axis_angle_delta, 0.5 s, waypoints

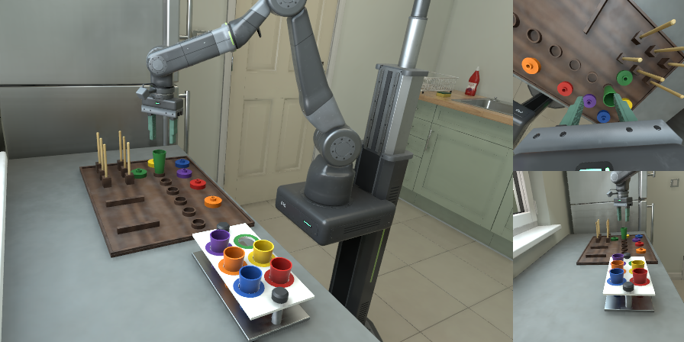R 507 -263 150, 0 1 -100, 67 -74 -1, 56. Base. Camera 836 800 523, -49 -78 -39, -86 50 9

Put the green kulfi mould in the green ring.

position: -0.2 -4.4 -2.1; rotation: -0.99 0.09 -0.09 0.4
base: 0.0 0.0 0.0
